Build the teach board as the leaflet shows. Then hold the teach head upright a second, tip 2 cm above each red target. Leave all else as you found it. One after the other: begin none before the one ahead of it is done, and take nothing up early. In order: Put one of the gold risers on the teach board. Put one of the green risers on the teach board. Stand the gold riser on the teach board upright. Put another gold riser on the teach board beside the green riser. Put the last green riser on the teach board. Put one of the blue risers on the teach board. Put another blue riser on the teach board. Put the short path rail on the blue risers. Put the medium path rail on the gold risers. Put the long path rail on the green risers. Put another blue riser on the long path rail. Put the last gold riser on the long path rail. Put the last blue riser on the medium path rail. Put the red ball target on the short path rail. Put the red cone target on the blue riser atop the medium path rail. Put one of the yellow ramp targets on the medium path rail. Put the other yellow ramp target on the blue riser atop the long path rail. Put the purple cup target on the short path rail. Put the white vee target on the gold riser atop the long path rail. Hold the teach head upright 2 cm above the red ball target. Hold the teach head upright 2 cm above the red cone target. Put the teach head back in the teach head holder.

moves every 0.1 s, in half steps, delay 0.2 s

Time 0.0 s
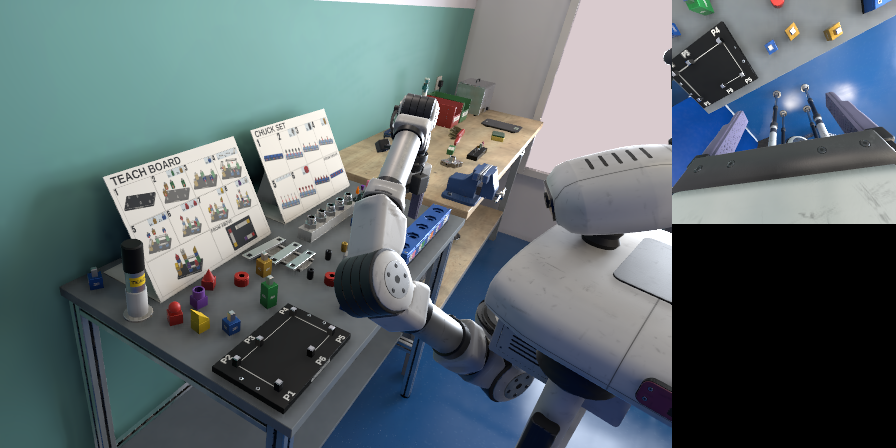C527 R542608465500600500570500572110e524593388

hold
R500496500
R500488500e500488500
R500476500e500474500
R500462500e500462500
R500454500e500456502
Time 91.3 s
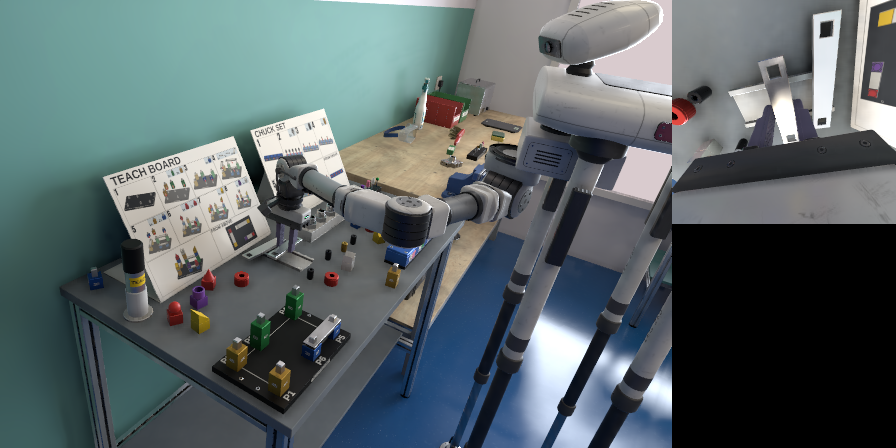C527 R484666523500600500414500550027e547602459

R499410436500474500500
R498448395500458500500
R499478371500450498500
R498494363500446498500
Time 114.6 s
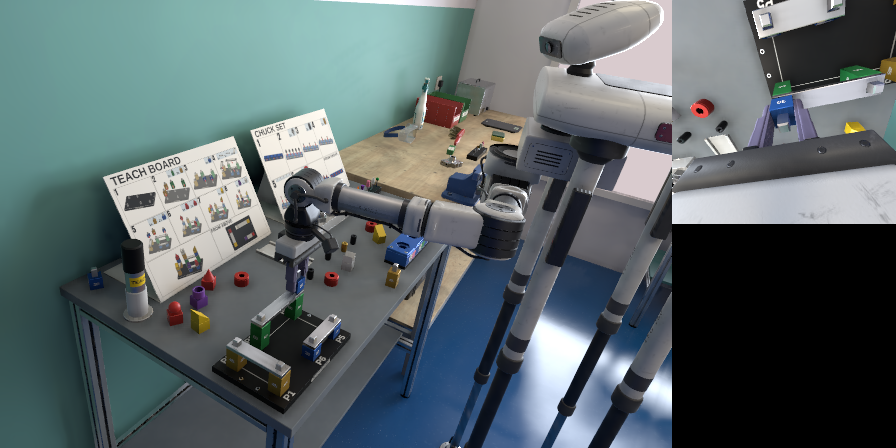C527 R495650458501600499450500413027e581589434

hold
hold
R500504502500500500519
hold
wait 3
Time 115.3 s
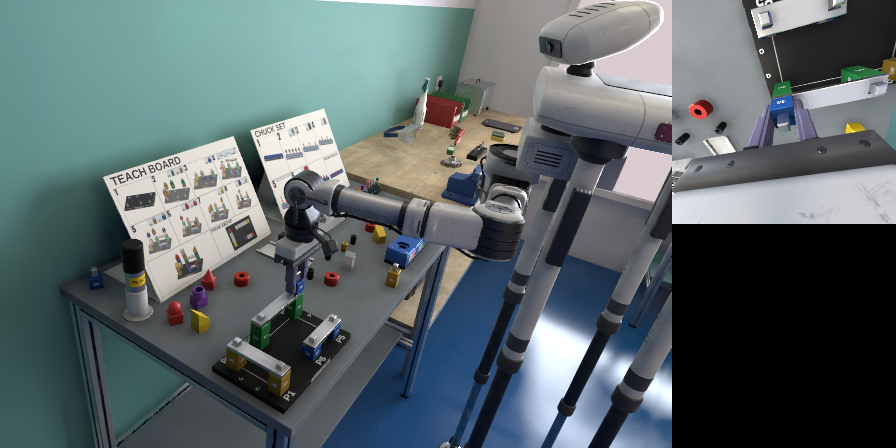C527 R495651458501600499450500413033e581590434

hold
R500484500
R500460500
R500434500
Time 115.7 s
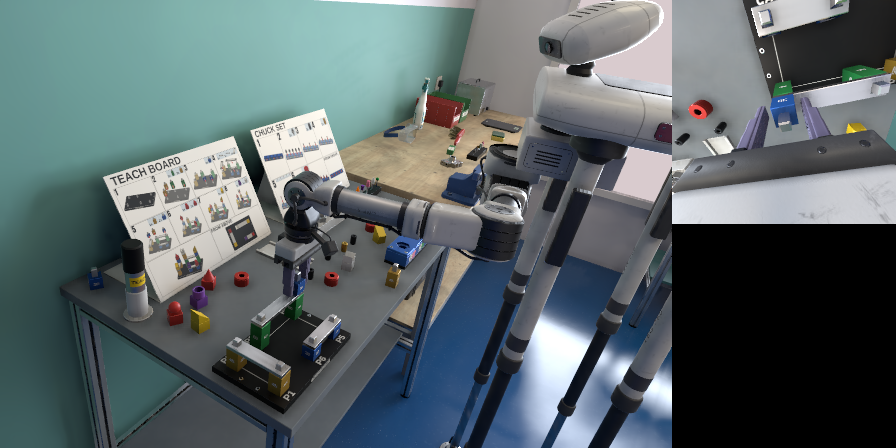C527 R495651459501600499450500413046e581590434

R502420500
R500424500
R500440500
R500464500
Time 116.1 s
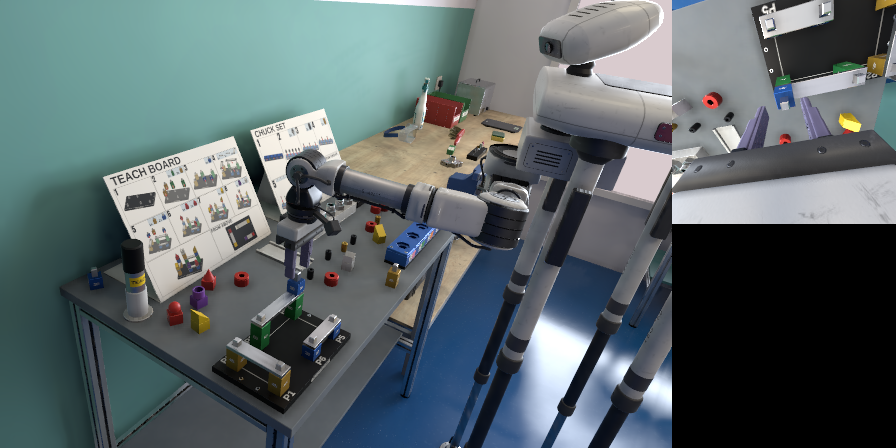C527 R495638459501600499450500413046e581584435

R500482502
R500496500
hold
hold
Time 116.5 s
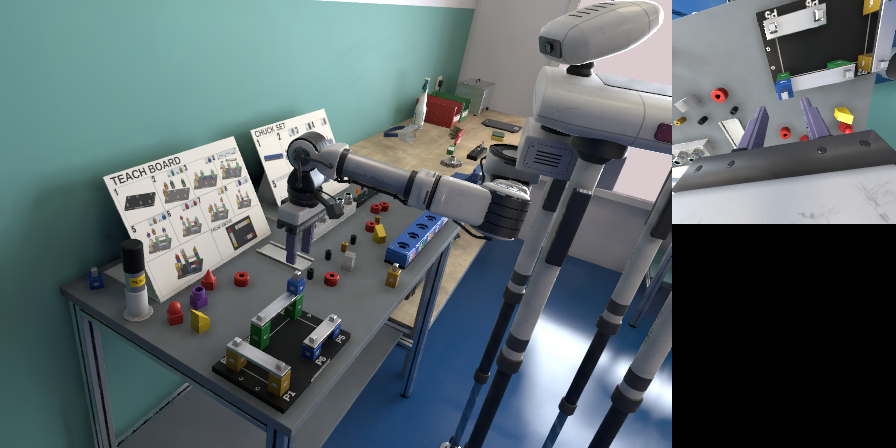C527 R495631459501600499450500413046e581580436

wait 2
B500502500
B501505500
B501509500
R498502500502500500500 B502514500
B503518500
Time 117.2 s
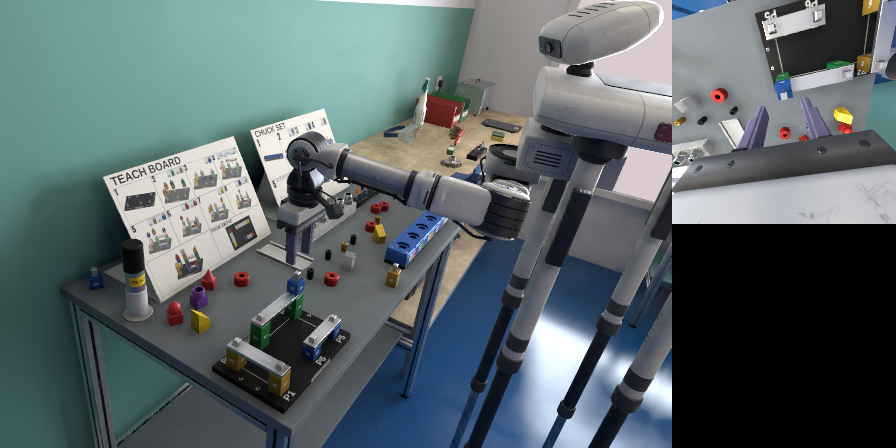C527 R495631458501600499450500413046e581580436

B503521500
B504524500
B504528500
B505531500
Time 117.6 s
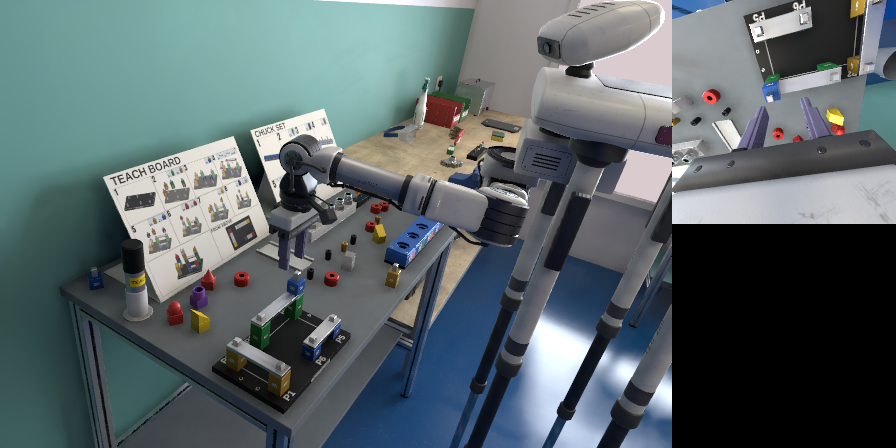C527 R491631452501600500450500413046e578580430

B505534500
B505537500
B505540500
R500500498 B506542500
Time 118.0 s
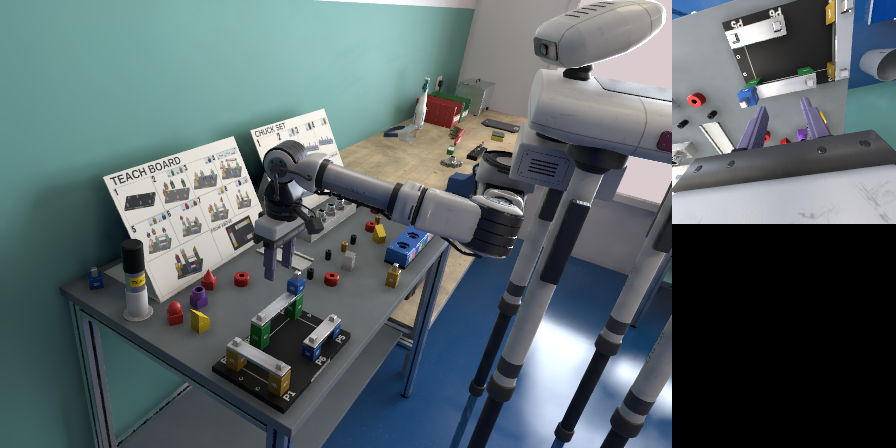C527 R485631441500600500451500413046e572580419

B507543500
B507545500
B507546500
B507547500
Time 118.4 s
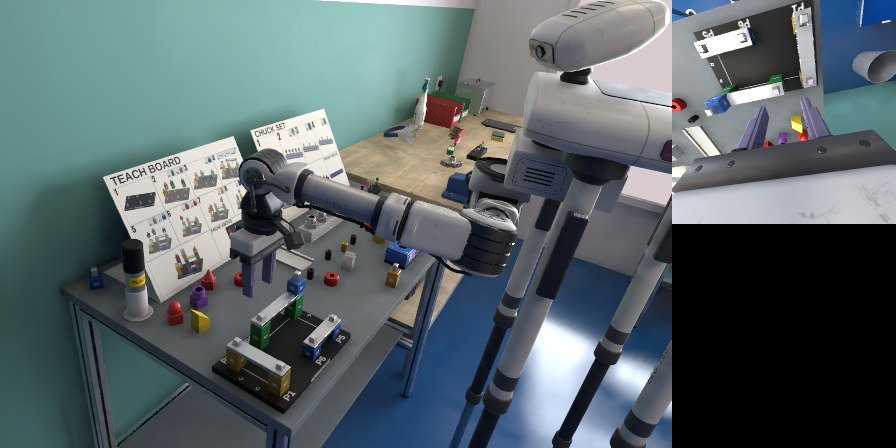C527 R478631426500600500451500413046e564580404

B507547500
B507548500
B507548500
B507548500
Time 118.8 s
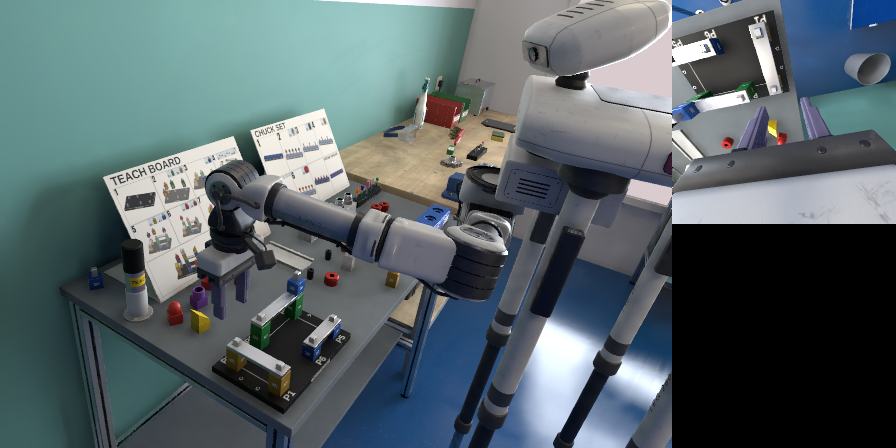C527 R468631409501600500451500413046e554580387

B507546500
B506545500
B506544500
B506542500
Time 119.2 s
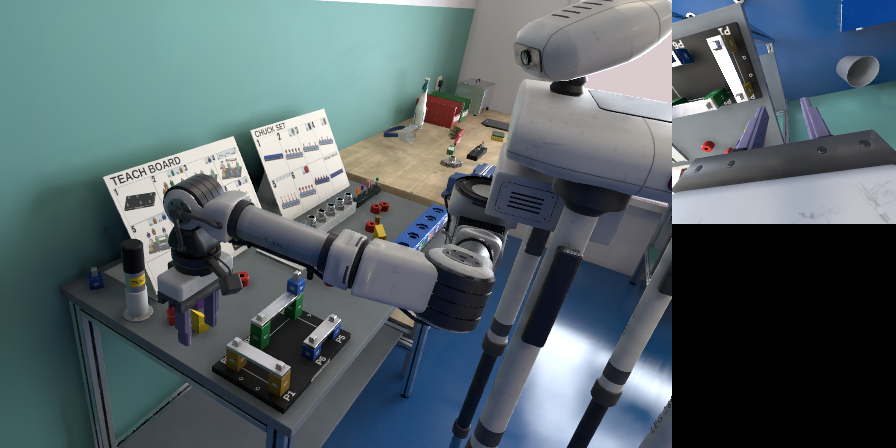C527 R459631392501600500450500413046e545580370

B506540500
B506537500
B505535499
B505532500
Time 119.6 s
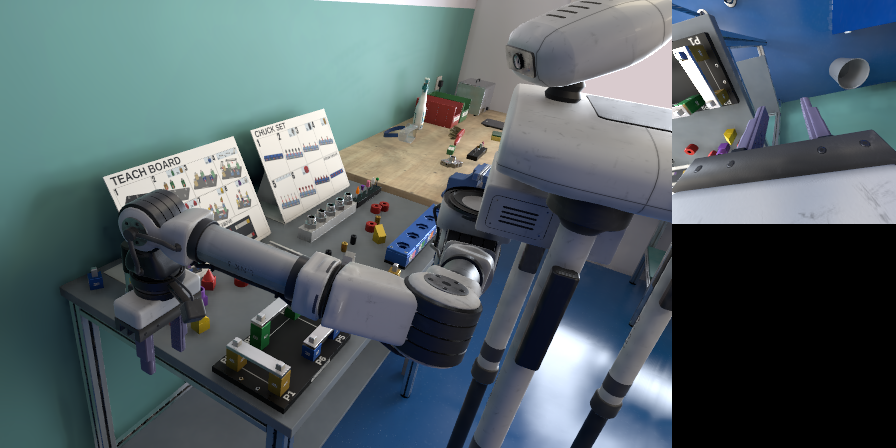C527 R451631377501600500451500413046e537580355

B504529500
B504526500
B503522500
B503518500
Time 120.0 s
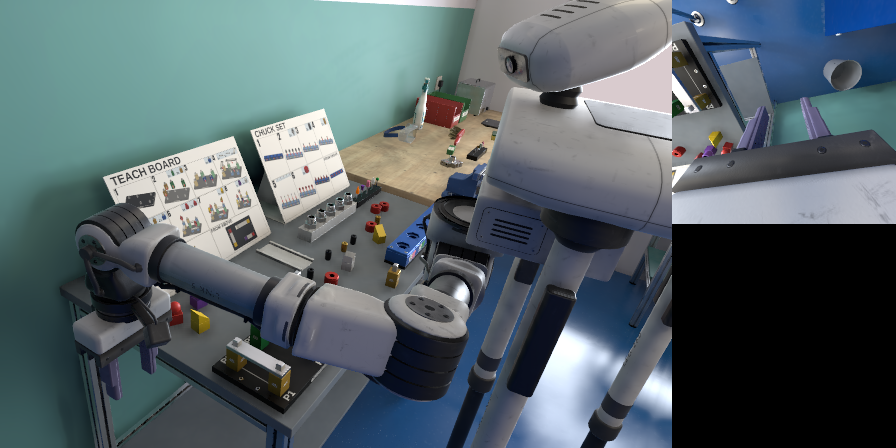C527 R445631366501600500450500413046e530580343

B502514500
B501510500
B501507500
hold
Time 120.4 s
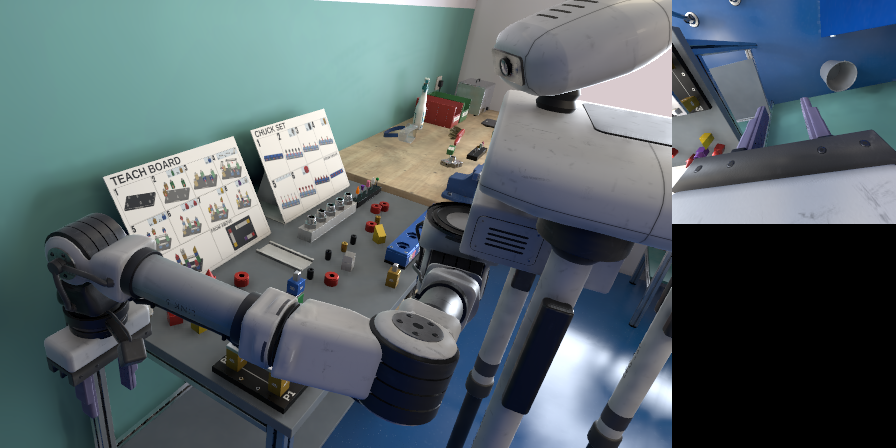C527 R440631359501600500450500413046e526580336

hold
hold
hold
hold
